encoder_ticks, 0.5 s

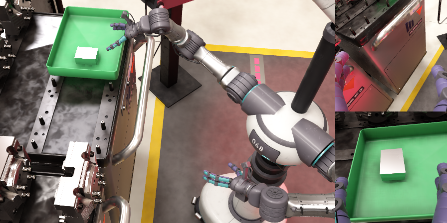R joints 159 89 74 94 52 93 -61, 278 -539 1047, 62 -62 -47, -71 -71 0, 83, tips 0 -50 96, 8 50 97, -8 50 97. L joints 143 35 51 94 14 -48 -8, 338 7 1021, 2 -93 -37, -92 12 -37, 82, tips 0 47 96, 8 -46 97, -8 -47 97. Torso joints 144. Camera 768 267 1940, -40 -43 -81, -76 65 3
3855,3061,2892,3112,2636,3104,1350,83,0,-50,96,8,50,97,-8,50,97,3675,2441,2633,3115,2212,1505,1962,82,0,47,96,8,-46,97,-8,-47,97,144

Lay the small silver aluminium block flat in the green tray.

done
